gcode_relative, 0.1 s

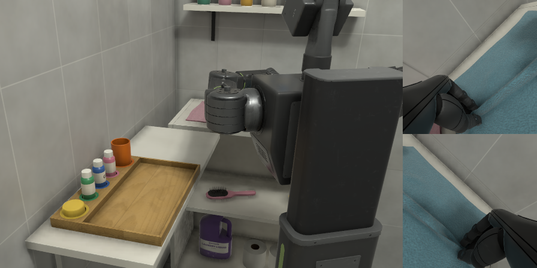R 520 -343 15, 0 0 -100, 89 -46 0, 3, tips 13 26 105, 19 42 105, 3 42 105, -11 38 102, -23 40 92. L 616 -158 16, 0 0 -100, -89 46 0, 2, tips 13 -28 105, 18 -43 106, 4 -42 105, -11 -39 102, -23 -39 92. Base. Camera -744 452 538, 90 -20 -39, -21 -98 2

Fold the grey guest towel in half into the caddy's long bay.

T1 G91 G1 X0.3 Y-0.2 Z17.4 A0.0 B0.0 C0.0 S0.0
T2 G91 G1 X0.4 Y-0.3 Z16.6 A0.0 B0.0 C0.0 S0.0
